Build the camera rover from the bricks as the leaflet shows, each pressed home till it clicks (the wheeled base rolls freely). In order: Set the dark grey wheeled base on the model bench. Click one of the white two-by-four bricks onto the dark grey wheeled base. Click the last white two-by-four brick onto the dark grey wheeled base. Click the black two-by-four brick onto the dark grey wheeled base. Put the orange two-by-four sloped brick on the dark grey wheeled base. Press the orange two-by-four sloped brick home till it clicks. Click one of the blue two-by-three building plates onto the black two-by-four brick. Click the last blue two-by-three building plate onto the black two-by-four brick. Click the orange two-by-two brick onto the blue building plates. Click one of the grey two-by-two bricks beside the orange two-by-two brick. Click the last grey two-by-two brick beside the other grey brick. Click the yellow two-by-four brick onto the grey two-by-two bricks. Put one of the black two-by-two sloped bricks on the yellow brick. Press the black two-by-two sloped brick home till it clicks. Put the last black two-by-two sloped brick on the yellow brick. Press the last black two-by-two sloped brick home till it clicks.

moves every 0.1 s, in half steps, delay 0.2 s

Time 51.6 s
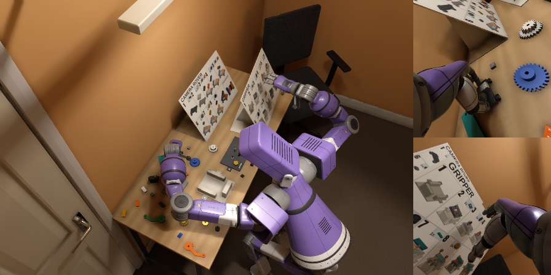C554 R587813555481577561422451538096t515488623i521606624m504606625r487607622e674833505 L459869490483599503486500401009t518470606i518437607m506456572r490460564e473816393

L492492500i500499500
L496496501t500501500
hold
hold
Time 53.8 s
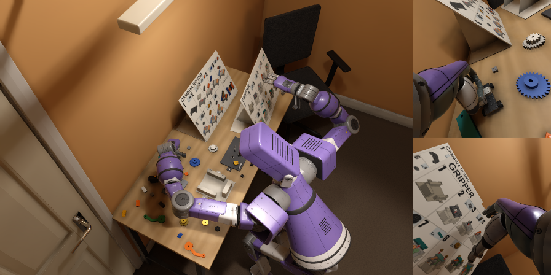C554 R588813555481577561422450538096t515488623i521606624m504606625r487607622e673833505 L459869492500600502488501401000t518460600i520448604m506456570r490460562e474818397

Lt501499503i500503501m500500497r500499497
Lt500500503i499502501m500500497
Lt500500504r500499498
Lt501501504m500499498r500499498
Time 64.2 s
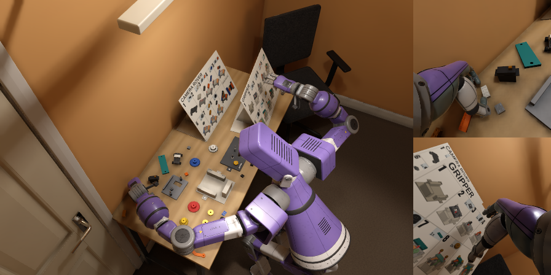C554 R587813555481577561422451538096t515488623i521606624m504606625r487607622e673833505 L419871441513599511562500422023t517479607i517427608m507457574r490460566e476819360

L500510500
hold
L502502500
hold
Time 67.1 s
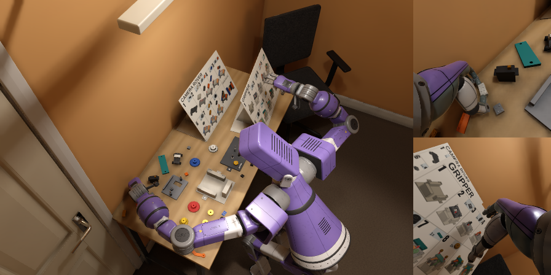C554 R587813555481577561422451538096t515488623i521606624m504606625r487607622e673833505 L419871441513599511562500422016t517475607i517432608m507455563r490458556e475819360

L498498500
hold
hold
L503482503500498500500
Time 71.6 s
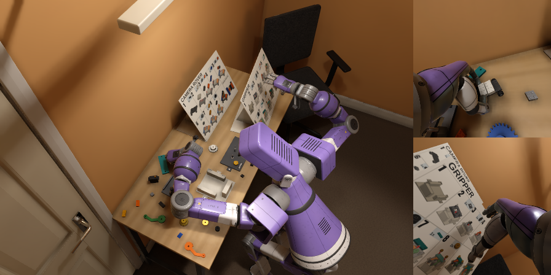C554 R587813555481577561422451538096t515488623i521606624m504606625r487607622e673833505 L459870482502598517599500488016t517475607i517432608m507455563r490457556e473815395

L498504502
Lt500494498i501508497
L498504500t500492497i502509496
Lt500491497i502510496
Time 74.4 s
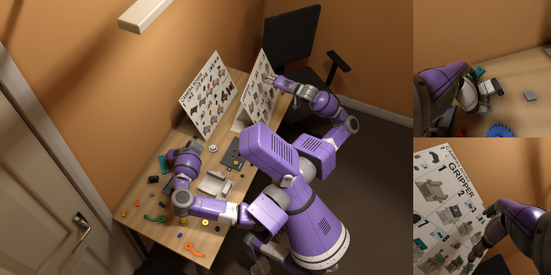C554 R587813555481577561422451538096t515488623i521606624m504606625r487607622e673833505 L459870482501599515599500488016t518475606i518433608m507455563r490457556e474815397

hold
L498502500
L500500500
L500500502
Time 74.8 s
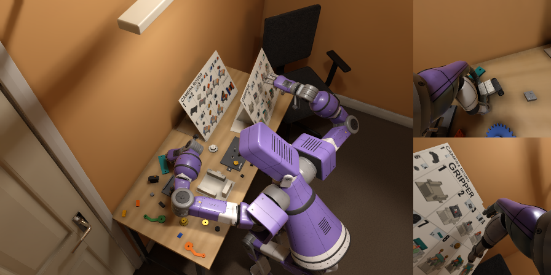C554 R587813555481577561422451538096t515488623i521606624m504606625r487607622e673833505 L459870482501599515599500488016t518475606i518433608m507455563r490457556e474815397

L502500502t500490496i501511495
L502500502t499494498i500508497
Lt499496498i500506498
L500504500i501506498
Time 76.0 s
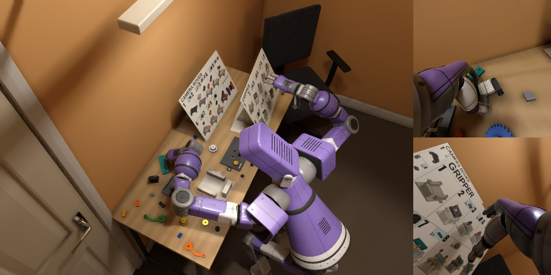C554 R587813555481577561422451538096t515488623i521606624m504606625r487607622e673833505 L460870483501599515599500488016t517475606i518433607m507455563r490457556e474816398

hold
hold
hold
hold
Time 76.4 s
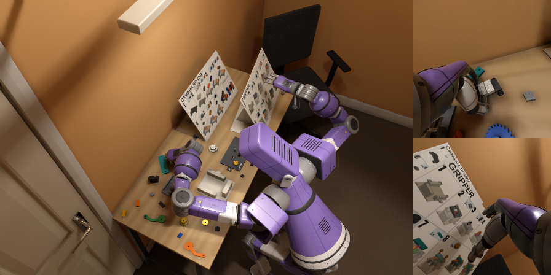C554 R587813555481577561422451538096t515488623i521606624m504606625r487607622e673833505 L460870483501599515599500488015t517475606i517433607m507455563r490457556e474816398

L498500500500498498500
L498496498498494498500
L500496498498496498500
L502498500t500493497i501508497
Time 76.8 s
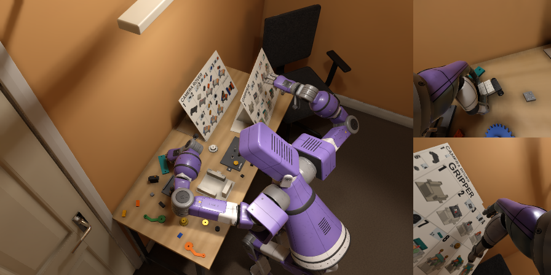C554 R587813555481577561422451538096t515488623i521606624m504606625r487607622e673833505 L459870483502599515599499489015t517475607i517433607m507455563r490457556e474816398

Lt500496498i501505499
hold
hold
hold
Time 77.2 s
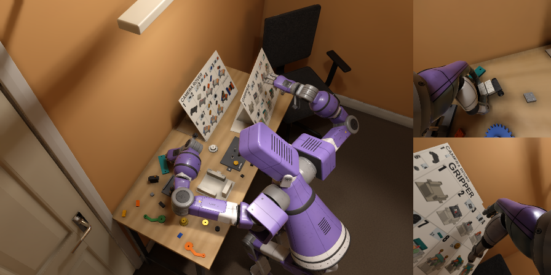C554 R587813555481577561422451538096t515488623i521606624m504606625r487607622e673833505 L460870482503599514600499491016t517475607i517433608m507455563r490457556e474815398

hold
L500502502502504500500
L499502504506506501500
L500500502504504501500
L500500500502502500500
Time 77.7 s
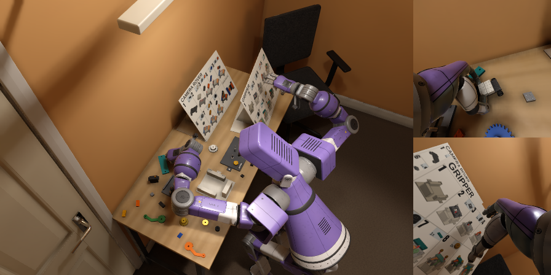C554 R587813555481577561422451538096t515488623i521606624m504606625r487607622e673833505 L460870483503599515599499489016t517475607i517433608m507455563r490457556e474816398

L500502502
L498504500
L498504500
L498504500t500495498i501507497
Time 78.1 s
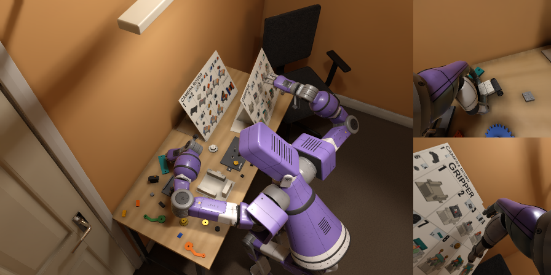C554 R587813555481577561422451538096t515488623i521606624m504606625r487607622e673833505 L460870483503599517599499487016t517475607i517433608m507455563r490457556e474816397

Lt500494498i501508497
Lt500493497i501509496
Lt500491497i501510496
Lt500490496i502511496
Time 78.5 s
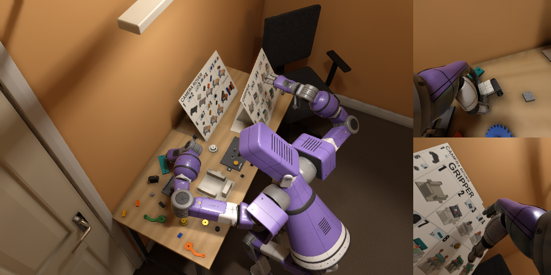C554 R587813555481577561422451538096t515488623i521606624m504606625r487607622e673833505 L459870483503599517599499487016t517475607i517433608m507455563r490457556e474816397

Lt500489495i502512495
hold
Lt501489496
hold
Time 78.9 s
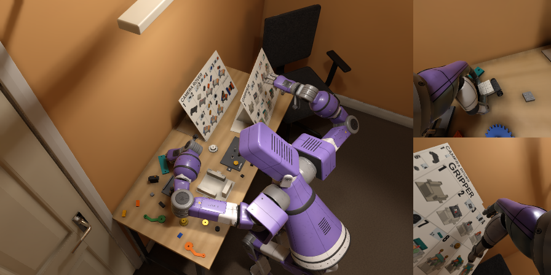C554 R587813555481577561422451538096t515488623i521606624m504606625r487607622e673833505 L459870483503599517599499487015t517475606i517433607m507455563r490457556e474816397

Lt501492497i502509497
Lt500497499i500503499
Lt500501500i500499500
Lt499502500
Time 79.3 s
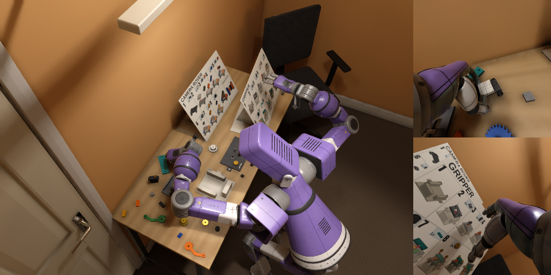C554 R587813555481577561422451538096t515488623i521606624m504606625r487607622e673833505 L459870483503599517599499487016t517475606i518433608m507455563r490457556e474816397

Lt499502500i500499500
Lt499503500i499498500
Lt499505500i499495500m500500502r500501502
Lt500504500m500501506r500501505
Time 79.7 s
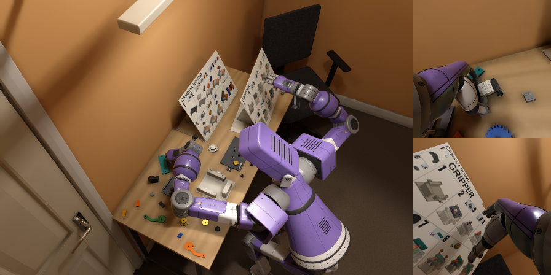C554 R587813555481577561422451538096t515488623i521606624m504606625r487607622e673833505 L459870483503599517599499487019t517477606i517431608m507455563r490457556e474816397

Lt500501500m500502507r500503506
Lm500501507r500502506
Lm500500505r500501505
hold
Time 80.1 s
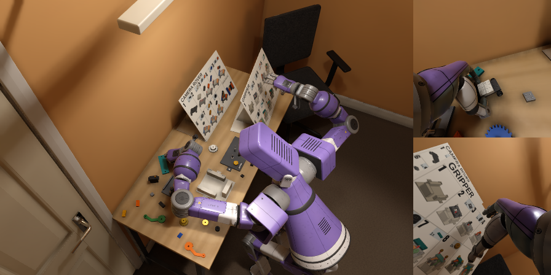C554 R587813555481577561422451538096t515488623i521606624m504606625r487607622e673833505 L459871483503599517599499487024t516481606i516427608m507457569r490460561e474816397

Lm500500502r500500502
hold
L500498500
L500496500
L500492500
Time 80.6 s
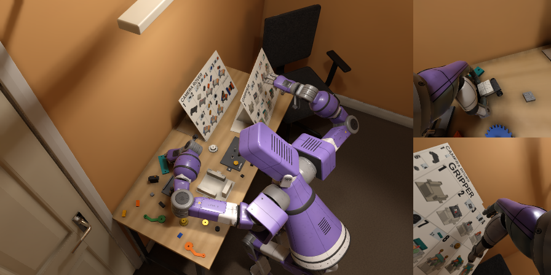C554 R587813555481577561422451538096t515488623i521606624m504606625r487607622e673833505 L459871483503599517599499487023t516480606i516426608m507457574r490460566e474816397

L500486500
L500482500
L499486496
L498492491
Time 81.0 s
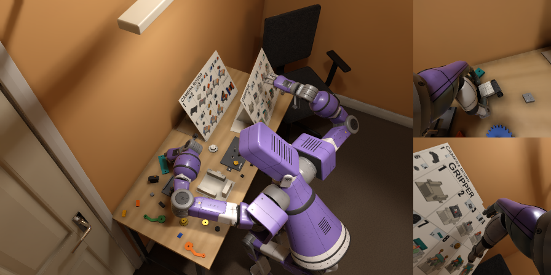C554 R587813555481577561422451538096t515488623i521606624m504606625r487607622e673833505 L459868483503599517599499487023t516480606i516426608m507457574r490460566e474816397

L499496494
hold
hold
hold
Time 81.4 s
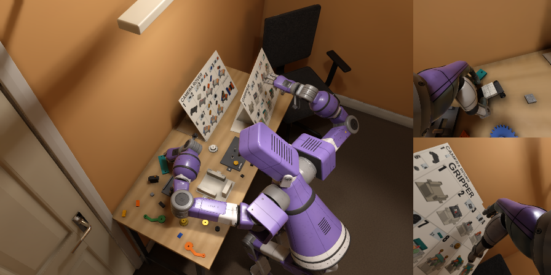C554 R587813555481577561422451538096t515488623i521606624m504606625r487607622e673833505 L459866482503599517599499487023t516480606i516426608m507457574r490460566e473815395

hold
L500500500496500501500t501494500i501506500
L500500502493500503500t501488500i501511500e503492515
L499500504493500503500t501489500i501512500e503486513
L500500502493500503500t501492500i501505500e503490513
L500500502493500505500i500505500
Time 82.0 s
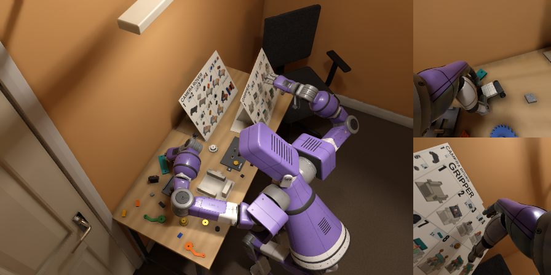C554 R587813555481577561422451538096t515488623i521606624m504606625r487607622e673833505 L459867482502599513599500487011t517472607i517435608m507457574r490460566e474814397

L502502502493500505500t500497500i500503500
L501502504493500505500t500502498i501507497m500500499r500500499
L499500504493500503500t500503500i500501500m499500500r500500501
L499500504493500503500t500499500i500501500r500500501
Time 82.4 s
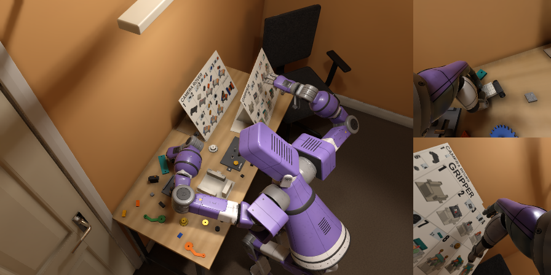C554 R587813555481577561422451538096t515488623i521606624m504606625r487607622e673833505 L459867483499600509599502487002t518466607i518441608m507457574r490460566e475813400

L502500502493500505500t501490496i502507496m500500499r500499499
L502502502493500505500t500499500i500499501m500500501r500499500
L500502502493500503500t500501501i499497502
L500506502t499503502r500500501
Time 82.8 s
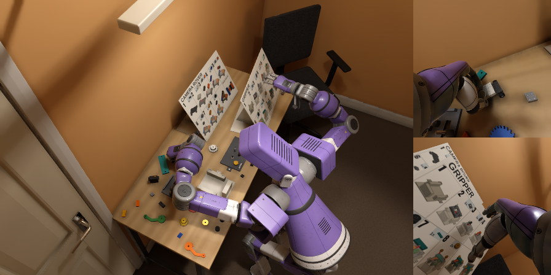C554 R587813555481577561422451538096t515488623i521606624m504606625r487607622e673833505 L459867483496600503599505487000t518462604i520446605m506457573r490459565e475812403

L500510500
L500518500
L500528500
L500538498498500500500i500498501
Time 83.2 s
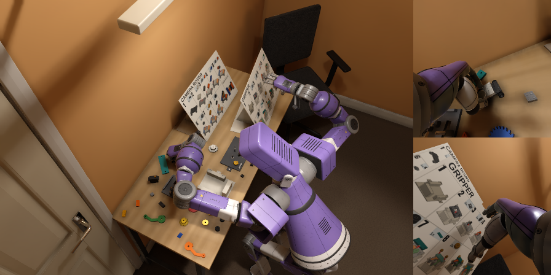C554 R587813555481577561422451538096t515488623i521606624m504606625r487607622e673833505 L459867483495600501599505487000t518464605i519442607m506457575r490459566e476812405

L501544496t500501503i499498502
L501542496t500502504
L499542496t500500503i499500502m500500499
Lt501496500i501505499m500500497r500500497
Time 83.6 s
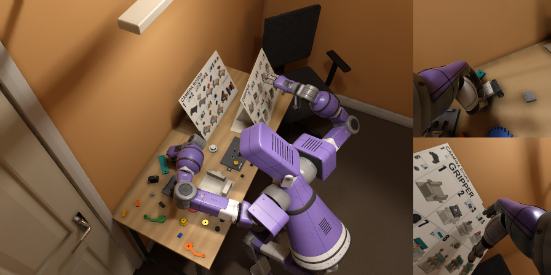C554 R588813555481577561422450538096t515488623i521606624m504606625r487607622e673833505 L459868484493600503599507487000t517463603i519442605m506457575r490459566e476813405

Lt502491498i502509497
Lt502491498i502509498m500500497r500500497
Lm500500497r500500497
Lt501495500i500506500m500500497
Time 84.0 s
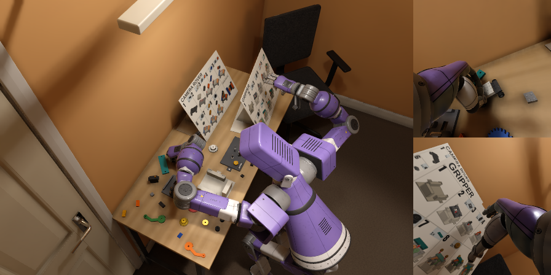C554 R587813555481577561422450538096t515488623i521606624m504606625r487607622e673833505 L458869484493600503599507487000t518458600i520445602m506457572r490459563e476814405

Lt500496501i499505501m500500497r500500497
Lt500497501m500500497r500499497
Lt500498501i499504502m500500497
Lt501499502i500503503m500500497r500499497
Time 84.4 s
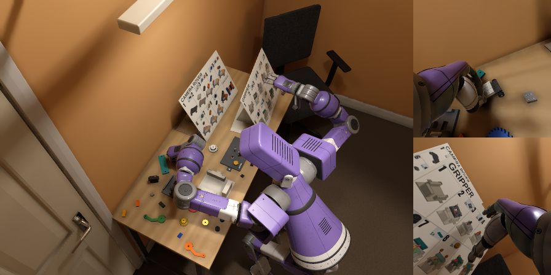C554 R588813555481577561422450538096t515488623i521606624m504606625r487607622e673833505 L459869484494600503599507487000t518457601i520445602m506457568r490459560e476814405

Lt501501502i500501503m500500497
L503528497t501501503m500499498r500499498
L503516497t500502503i499500504
L503508497m500499499
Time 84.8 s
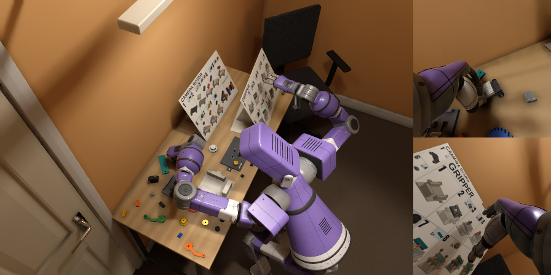C554 R588813555481577561422450538096t515488623i521606624m504606625r487607622e673833505 L459869484494600502599507487000t518457601i520445602m506457564r490458557e476814405

L503502497t500503503m500499499
L502496498t500503503m500499500
L500492498t500503502i499499502m500500502r500500501
L498486491499500496500t500503501i499498501m500501503r500501503e499486487
